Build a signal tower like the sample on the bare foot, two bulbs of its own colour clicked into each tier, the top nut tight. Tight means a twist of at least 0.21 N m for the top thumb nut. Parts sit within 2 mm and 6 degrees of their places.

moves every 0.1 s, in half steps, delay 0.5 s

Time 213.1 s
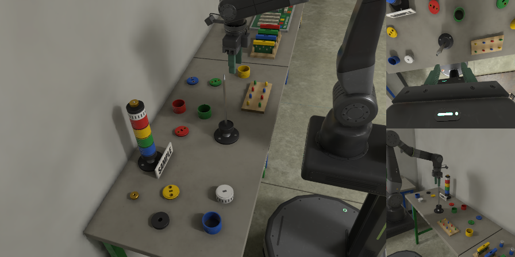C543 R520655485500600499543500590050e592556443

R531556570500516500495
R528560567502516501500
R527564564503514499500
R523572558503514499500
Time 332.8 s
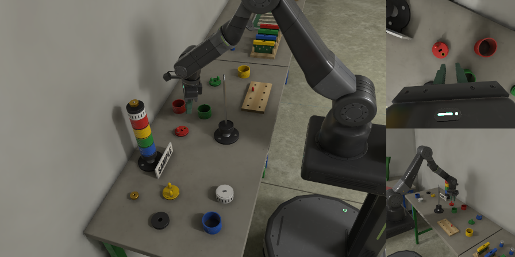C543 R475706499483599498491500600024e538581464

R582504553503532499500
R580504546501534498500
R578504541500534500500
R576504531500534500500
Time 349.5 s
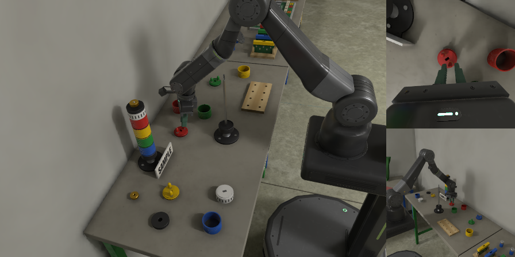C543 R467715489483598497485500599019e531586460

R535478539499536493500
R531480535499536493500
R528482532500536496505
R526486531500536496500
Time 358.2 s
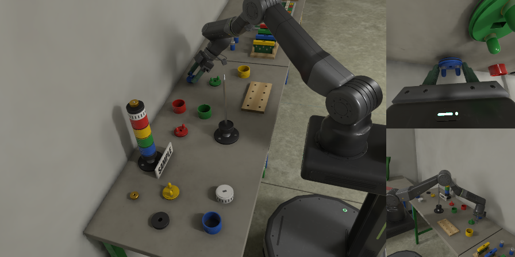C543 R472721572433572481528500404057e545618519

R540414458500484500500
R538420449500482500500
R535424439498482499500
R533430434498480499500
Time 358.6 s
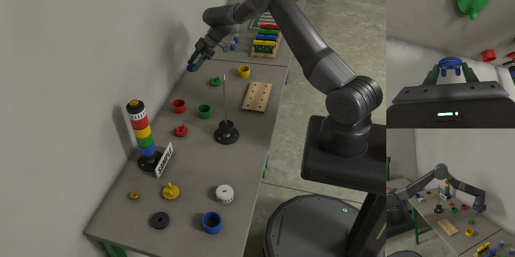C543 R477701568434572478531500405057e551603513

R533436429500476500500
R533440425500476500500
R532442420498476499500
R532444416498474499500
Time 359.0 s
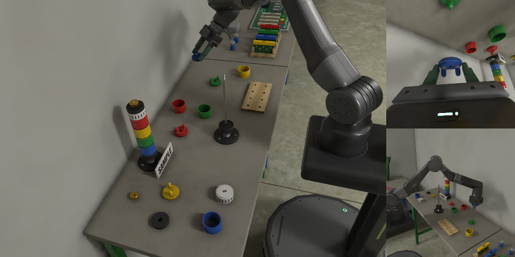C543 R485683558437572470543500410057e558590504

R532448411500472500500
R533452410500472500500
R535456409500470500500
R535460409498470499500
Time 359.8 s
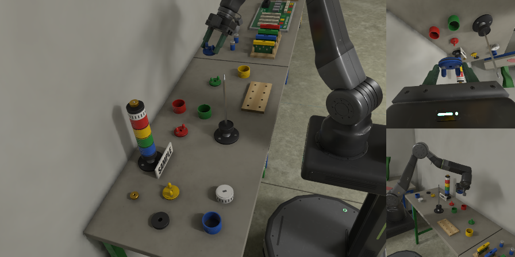C543 R499659523453572449574501432057e569570482

R533482405498468499500
R526488426498474499500
R516494453500482500500
R509498475
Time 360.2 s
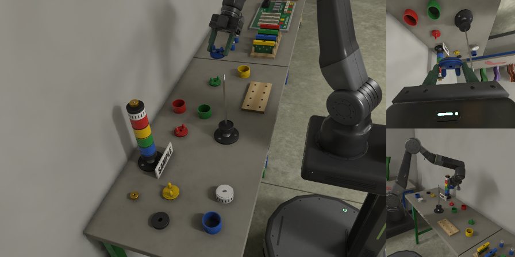C543 R506653503466572440587500451057e574564471

hold
hold
hold
hold
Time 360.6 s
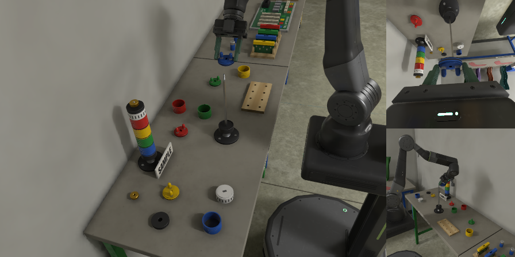C543 R511650487478572435595500468057e577561463

hold
R501500498
hold
R503500499
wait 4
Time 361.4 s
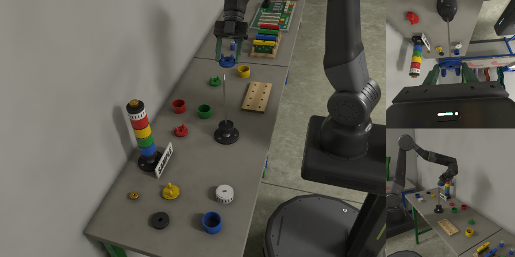C543 R512650486478572434595500469057e577561462

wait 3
R499500493
R496500485
R491500474500498500500
R489502465
R488506462
R491506466
R494506473
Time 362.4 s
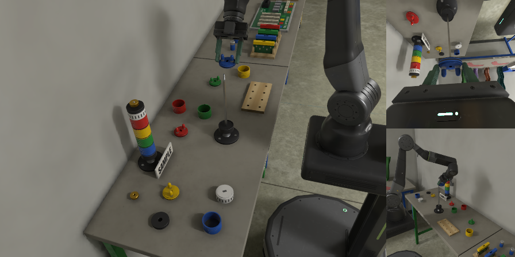C543 R511650484479572434595500469057e577561462

R498504484
R500502491
hold
hold
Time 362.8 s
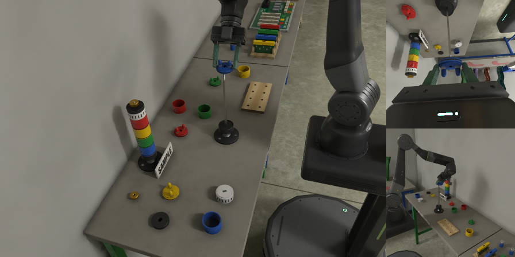C543 R508652476479572434595500470057e577560459

hold
hold
hold
hold
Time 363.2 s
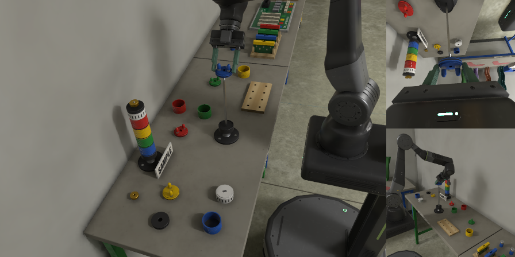C543 R508652475479572434595500470057e577560458

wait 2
R501500498
R499500497
R499500497
R501502498
R502504496
R501506498
R501508498
R500508500
R500508500
R500508500
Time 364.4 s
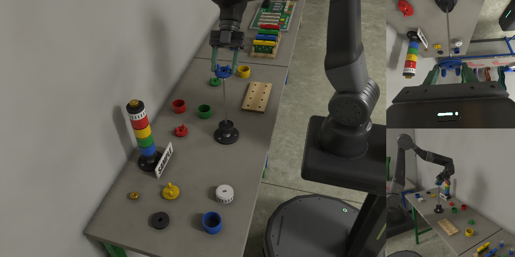C543 R508653475479572434595500470057e577560458

R500508500
R500506500
R500504500
hold
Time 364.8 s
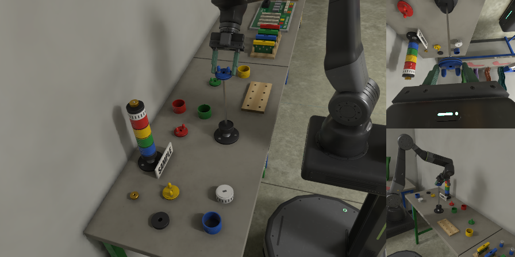C543 R508655475479572434595500470057e576561459

hold
hold
hold
hold
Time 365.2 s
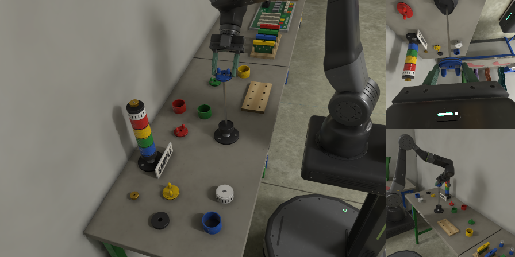C543 R508656475479572434595500470057e575561459

hold
hold
hold
R502500496
R502502496
R502504496
R501504498
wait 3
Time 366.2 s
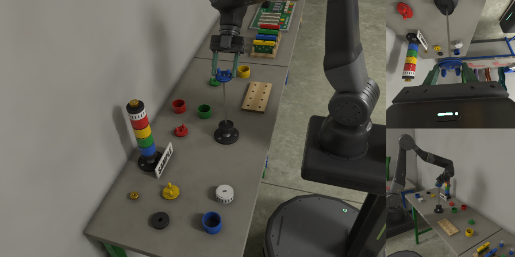C543 R508657474479572434595500470057e575561459

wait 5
R503498499
R504498502
hold
hold
hold
hold
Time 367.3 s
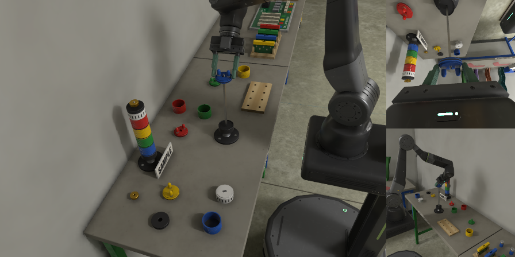C543 R508658474479572434595500470057e575561459

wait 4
R501500498
R501502498
R501504498
R503504499
R503504499
hold
R503504499
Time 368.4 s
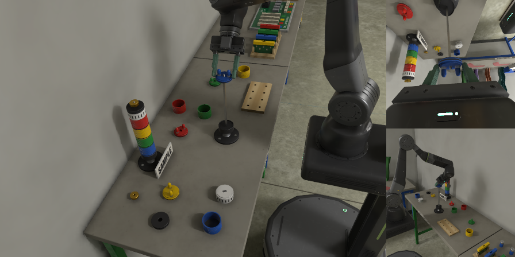C543 R508658475479572434595500470057e575561460

R503504499
hold
hold
hold
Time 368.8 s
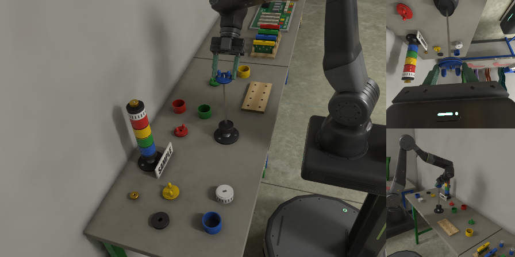C543 R508659475479572434595500470057e575561460

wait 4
R500502500
R500504500
R502510501
R503514499
R501518498
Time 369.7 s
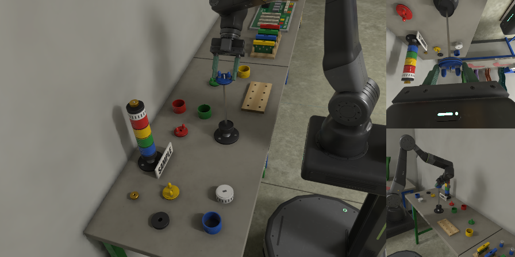C543 R508660475479572434595500470057e574561460

R501520498
R503522499
R502522501
R501522498
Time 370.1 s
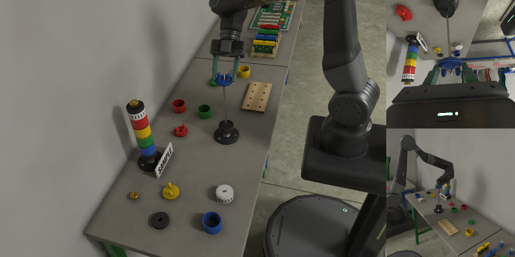C543 R508662475479572434595500470057e573562461

R501520498
R503518499
R503514499
R501510498
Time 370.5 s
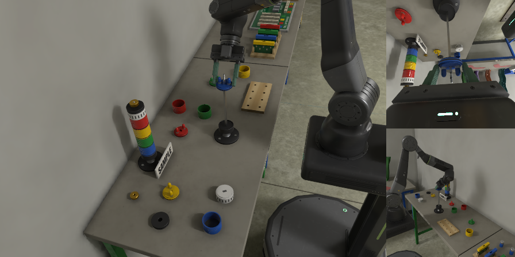C543 R508667475479572434595500470057e570563463

R501506498
hold
hold
hold
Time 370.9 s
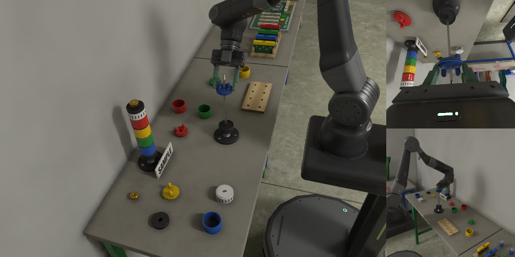C543 R508671475479572434595500470057e568564464

hold
hold
hold
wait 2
R503504499
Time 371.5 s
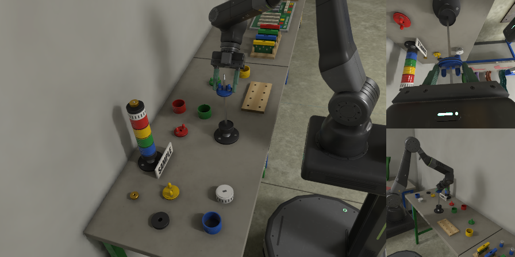C543 R508672475479572434595500470057e568564465

R503508499
R503514499
R502520496
R501528498
R501534498
R501536498
R503538499
R503540499
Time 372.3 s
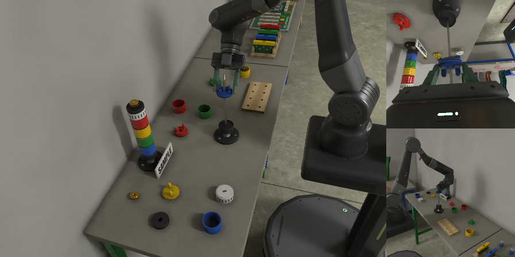C543 R508675475479572434595500470057e566565466

R502540501
R502540501
R503540499
R503540499
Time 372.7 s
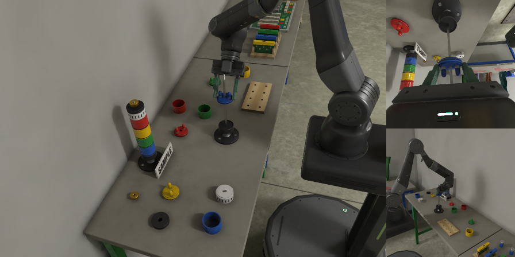C543 R508682474479572434595500470057e561568470

R503540499
R503540499
R502540501
R502538501
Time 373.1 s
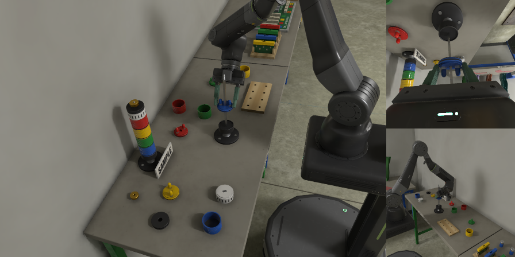C543 R508692475479572434595500470057e555573474

R503534499
R503528499
R503522499
R501514498
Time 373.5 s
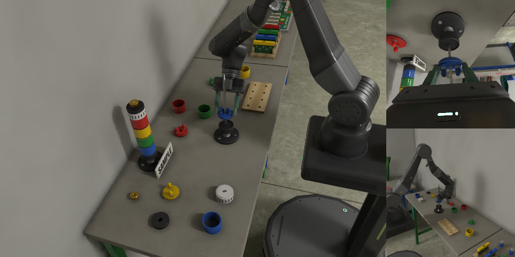C543 R508701475479572434595500470057e550578478

R501510498
hold
R501500498
hold
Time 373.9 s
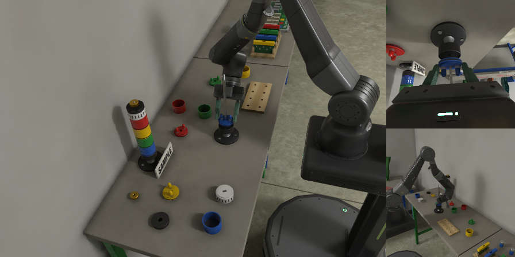C543 R508708475479572434595500470057e546582481

hold
hold
hold
hold
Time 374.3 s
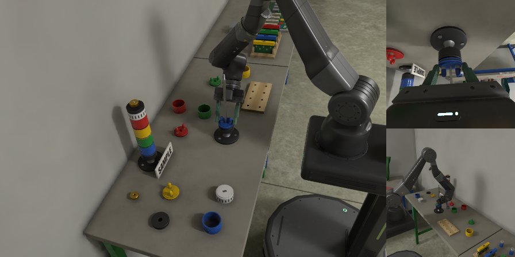C543 R508711475479572434595500470057e545583482

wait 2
R501500498
R501502498
R502504501
R502504501
R503502499
R503504499500500500500
R503506499
hold
R503508499
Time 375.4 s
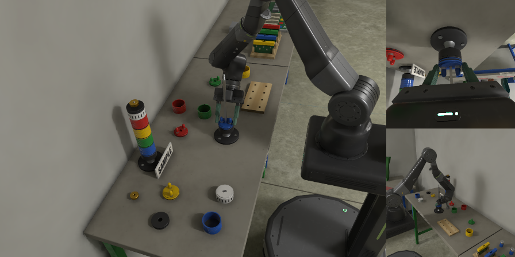C543 R508711475479572434595500470057e544583482

hold
hold
hold
hold
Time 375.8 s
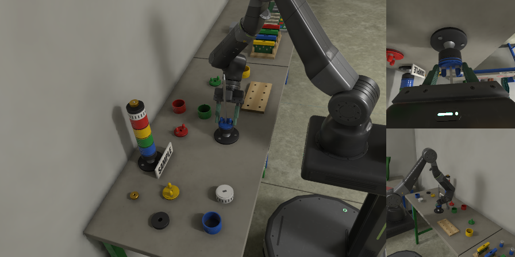C543 R508711475479571433595500470057e544584483

R503506499
R503502499
R503500499
R503498499503500499515
hold
R503498499500500500500
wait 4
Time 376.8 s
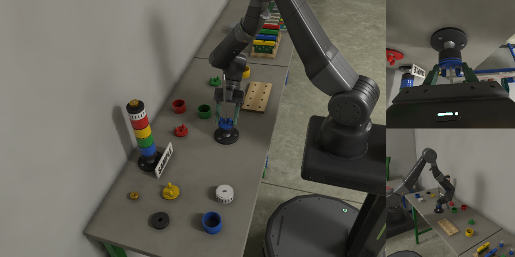C543 R508711475479572434595500470057e544583482

hold
hold
hold
hold
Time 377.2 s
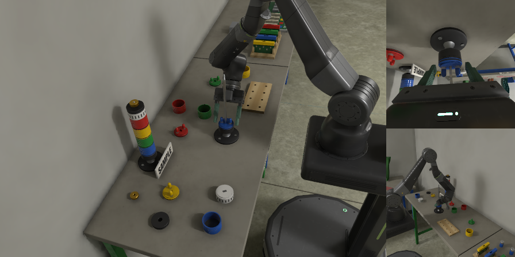C543 R508711475479572434595500470072e544583482

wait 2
R504496511500500500505
R509494524500500500503
R519488541
R530480550
R553472529500502500500
R575470498500504500500
R585472476502506501500
R582478466502506501505
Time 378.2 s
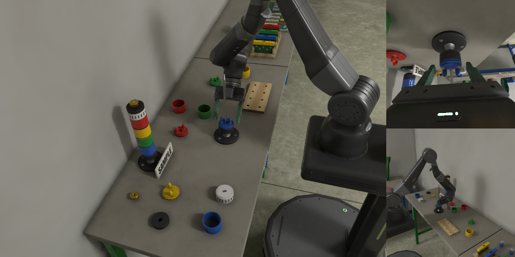C543 R510710480479572434595500470077e547583485

R570486450
R555494433
R538496416
R526496411499496497500
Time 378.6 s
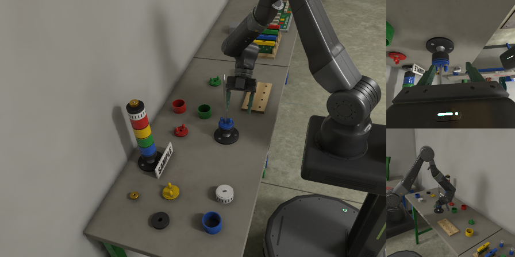C543 R525704482477572435594500467075e557577485

R515496406
R507498405500496500500
R497500407500496500500
R486500411500496500500
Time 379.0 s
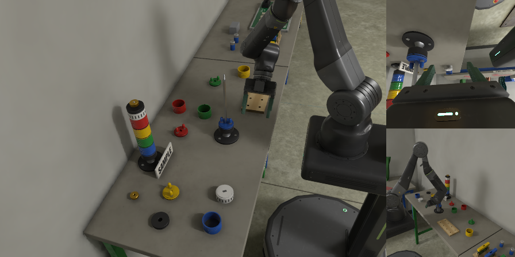C543 R537702468475572435594501465080e564571478

R477500412499496502500
R474502410499496502500
R468502412500496500500
R465502415498496499500
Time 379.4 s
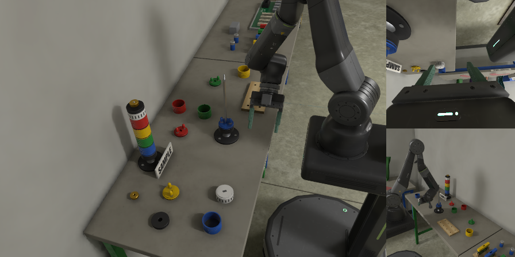C543 R539702447478572434595500468080e562568467

R462502416497494501500
R457502418499494502500
R450504419500494500500
R444508423500494500500
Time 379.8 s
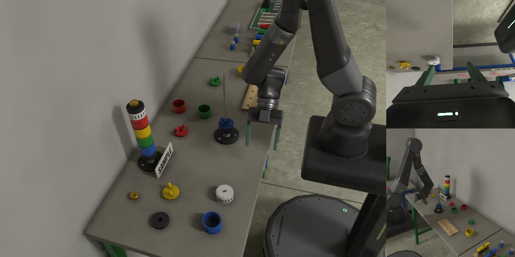C543 R533702428480573434596500471080e557567455

R436510431497494501500
R429510437497494501500
R428512440499494502500
R431514444499494502500
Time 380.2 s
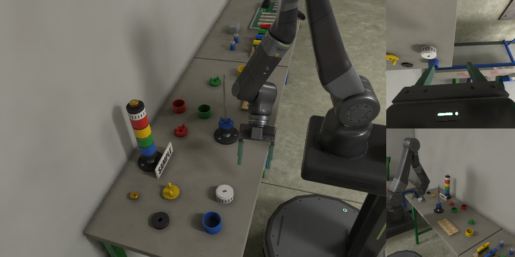C543 R524703410484573433597500476080e552568442

R433518445499492502500
R435522443500488500500
R446524444500486500500
R460524448499486502500
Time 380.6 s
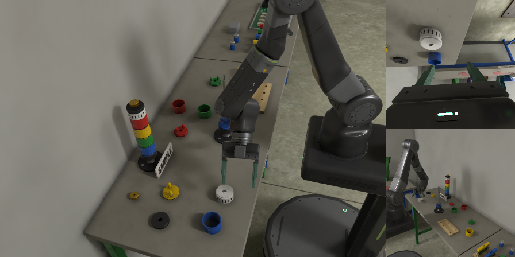C543 R509706395487572432598500481080e544573433

R473518462499488502500
R485512478500490500500
R495506491500494500500
hold
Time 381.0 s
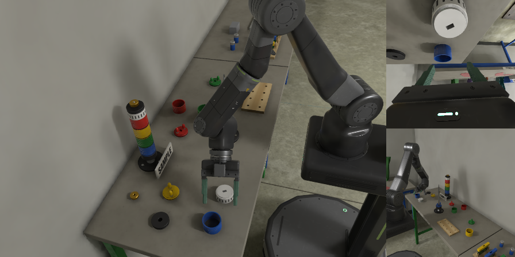C543 R495711382493572431599499489080e535581424

hold
hold
hold
hold
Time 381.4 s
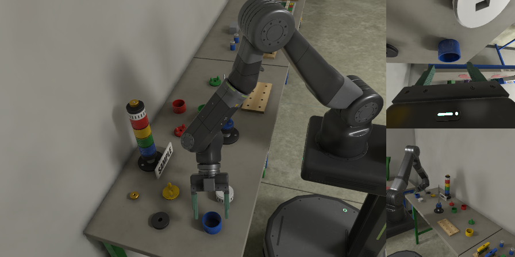C543 R490715376498572431600499497080e530586420

R503498503
hold
hold
hold
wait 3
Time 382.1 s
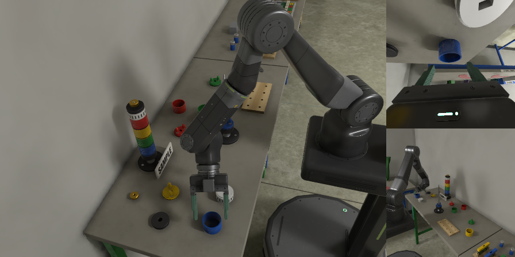C543 R490715376498572431600500497080e530586420

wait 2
R504502502499500502503
R503506503499500502495
R503510503
R504516502498500499493
R504522502
R502522501
R502520501500500500497
R502516501499500502495
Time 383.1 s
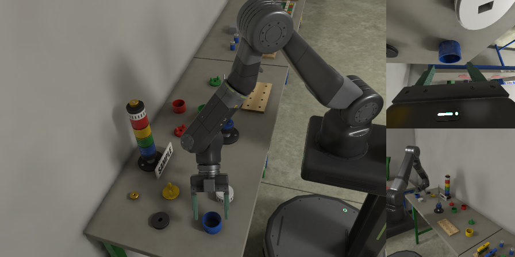C543 R490716377498572431600500497083e529587420

R501512503
R503508503
hold
hold
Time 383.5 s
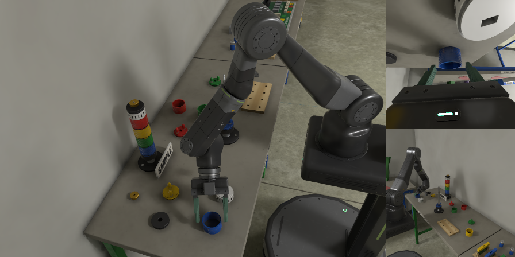C543 R491721377498572430600500497070e526591420

R502498501500500500482
R502498501
hold
hold
